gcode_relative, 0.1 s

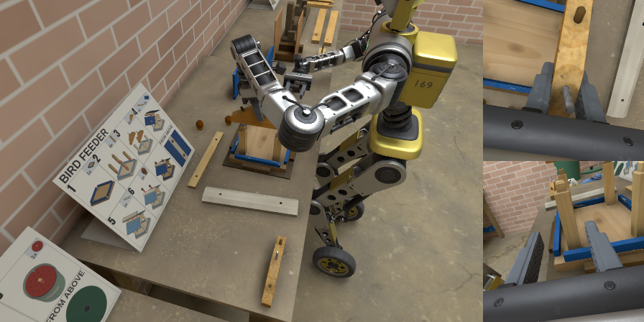R 323 -14 109, -9 100 -1, 100 9 0, 48. L 361 276 210, -26 -2 -96, -10 99 1, 24. Base. Camera 135 1004 794, 26 -64 -72, -93 -37 0

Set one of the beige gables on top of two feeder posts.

T2 G91 G1 X0.2 Y-0.6 Z-3.9 A-0.2 B0.1 C-0.1 S0.4
